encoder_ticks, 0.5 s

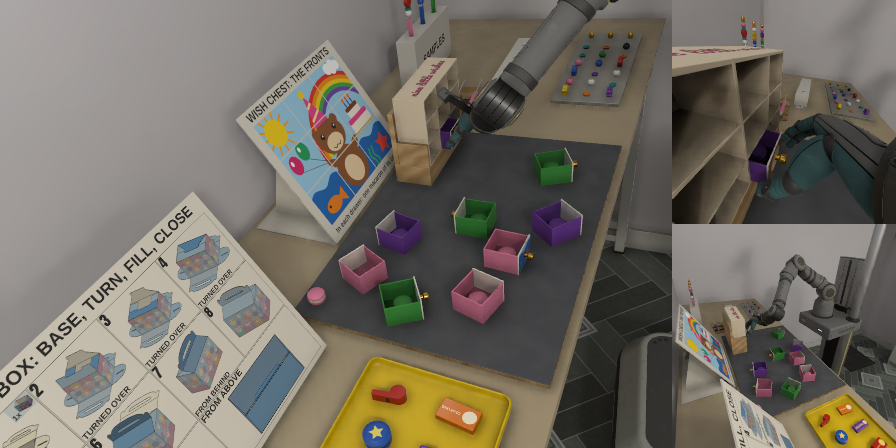R joints 21 52 43 97 83 -76 4, 582 -33 73, 62 -13 -77, -21 -98 0, 60, tips 12 3 104, 18 76 105, 3 75 105. Torso joints 529. Base. Camera 311 948 677, 41 -68 -61, -91 -38 -19
2283,2640,2542,3151,2994,1188,2088,60,12,3,104,18,76,105,3,75,105,529,0,0,2048

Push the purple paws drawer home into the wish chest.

2275,2623,2521,3219,2927,1186,2211,60,12,3,104,18,76,105,3,75,105,529,0,0,2048
